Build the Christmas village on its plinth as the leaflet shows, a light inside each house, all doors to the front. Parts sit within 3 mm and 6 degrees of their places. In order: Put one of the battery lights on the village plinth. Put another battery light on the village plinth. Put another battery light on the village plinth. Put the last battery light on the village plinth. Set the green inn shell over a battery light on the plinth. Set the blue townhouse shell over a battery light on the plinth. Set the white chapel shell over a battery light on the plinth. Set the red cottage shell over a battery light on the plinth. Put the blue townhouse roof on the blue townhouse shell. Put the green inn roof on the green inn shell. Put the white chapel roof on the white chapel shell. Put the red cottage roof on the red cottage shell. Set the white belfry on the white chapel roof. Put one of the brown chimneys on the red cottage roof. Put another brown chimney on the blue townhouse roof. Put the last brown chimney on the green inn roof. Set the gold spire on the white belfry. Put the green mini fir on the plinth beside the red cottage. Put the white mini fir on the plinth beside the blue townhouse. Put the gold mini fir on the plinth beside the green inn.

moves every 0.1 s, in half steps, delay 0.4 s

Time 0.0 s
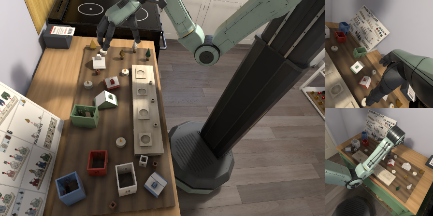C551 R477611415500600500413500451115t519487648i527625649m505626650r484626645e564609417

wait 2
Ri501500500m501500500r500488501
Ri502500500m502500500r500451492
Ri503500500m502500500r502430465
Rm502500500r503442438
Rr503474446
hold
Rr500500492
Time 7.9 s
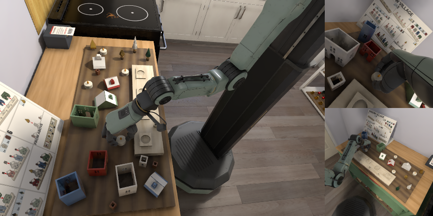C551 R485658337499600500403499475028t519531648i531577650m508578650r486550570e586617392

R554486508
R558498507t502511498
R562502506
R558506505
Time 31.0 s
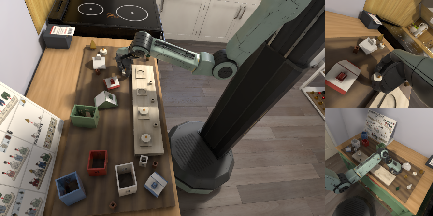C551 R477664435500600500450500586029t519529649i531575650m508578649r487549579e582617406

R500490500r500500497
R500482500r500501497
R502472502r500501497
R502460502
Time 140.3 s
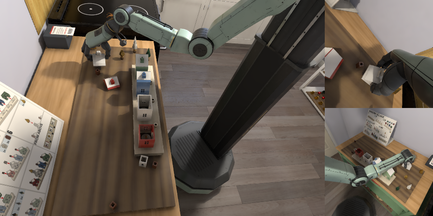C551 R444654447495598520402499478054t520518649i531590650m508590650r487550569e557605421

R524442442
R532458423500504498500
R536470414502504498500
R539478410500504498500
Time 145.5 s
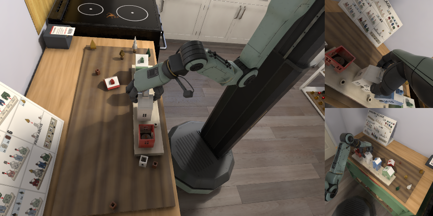C551 R504638371497597522400499490053t520517649i531590650m508590650r487552567e602620402

hold
Rt500506499i500497499m500497499
Rt500499500i501500500m500499500
Rm500501500
Rt500499500i500501500
Ri499501500m500501500
Rt500499500i499502500m500501500
Rt500495500i500505500m500505500r500500501
Rt500493500i500509500m500510500r500498505
Rt500494500i500509500m500510500r500498506
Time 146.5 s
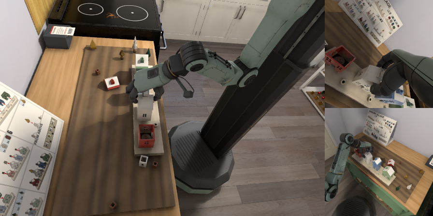C551 R504638371497597522400499490058t519515649i531592650m508592650r487552567e603620402

Rt500498500r500499506
Rr500499506
Rr500499506
R500498500
R500492500r500499502
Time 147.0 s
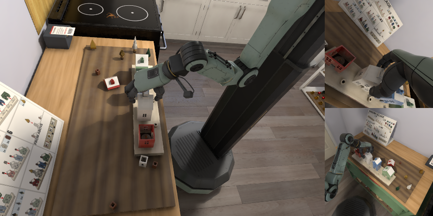C551 R504638371497597522400499490074t519509649i531602650m508603650r487550573e603620402

R498482500
R498470498
R500458500
R500446502
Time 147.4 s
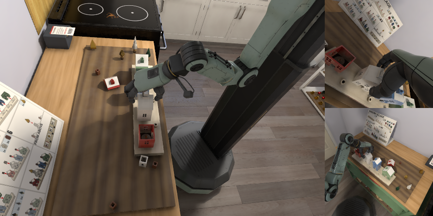C551 R504638371497597522400499490074t519509649i531603650m508603650r487549579e602620402

R490442506498498500500r500500501
R473440508494496499500
R448454513491490496500
R422476519487482495500
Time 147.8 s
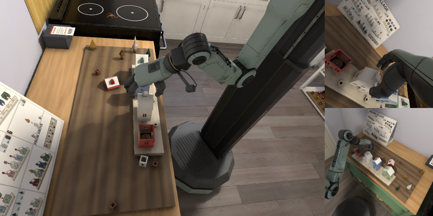C551 R504629371497597522400499490074t519509649i531603650m508603650r487548579e598619400

R409496531484478496500
R412508546484478498500
R425516559484480498500
R439522570486482497500
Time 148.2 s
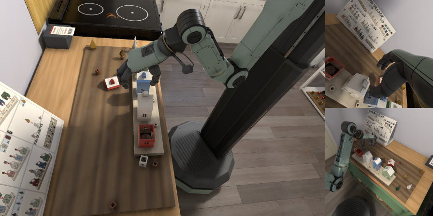C551 R493619373498599515402500482074t519509649i531603650m508603650r487548580e585617397

R451528581490484498500
R461530592492486498500
R467534593492486498500
R471540590492486498500
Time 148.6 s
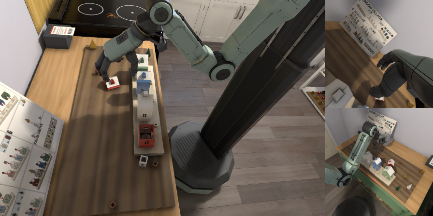C551 R476622385500600504406501466074t519509649i531603650m508603650r487548580e573614403

R474550576494490501500
R476566558496492499500
R481578539498494500500
R491584521
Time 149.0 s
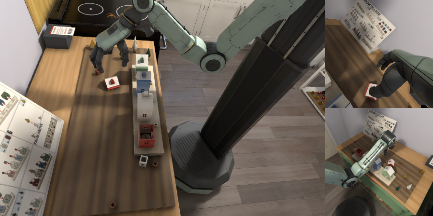C551 R468630405502600497411500455074t519509649i531603650m508603650r487548580e567611412

R498580508
R502568498
R503554497
R501544496
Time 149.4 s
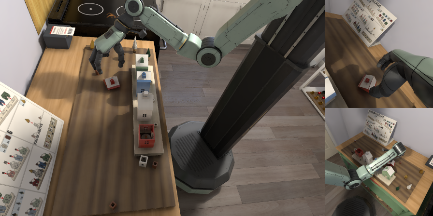C551 R464646414503600495413500451074t519509649i531603650m508603650r487548580e567611416

R501532496
R501520496
R500510498
R500504500
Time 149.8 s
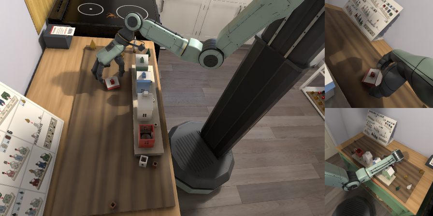C551 R464659414503600495413500451074t519509649i531603650m508603650r487548580e569612415

hold
hold
R498502500t500503500i500497500m500496500
R498502502t500504500i500495500m500495500
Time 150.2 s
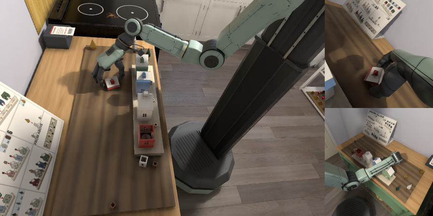C551 R464662414502600495413500452074t519509649i531603650m508603650r487548580e570612415

Rt500504500m500495500
Rt500504500i500495500m500494500
Rt500504500i500495500m500494500
Rt500504500i500495500m500494500
Rt500504500i500495500m500494500
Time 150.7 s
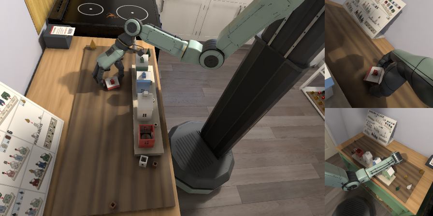C551 R464662414502600495413500452067t519513649i531598650m508599650r487548580e569612415

Rt500504500i500495500m500494500
Rt500499500i500495500m500499499
R500500500t500503500i500499500m500498499r500500499
Rt500508499i500499499m500496498r500500497
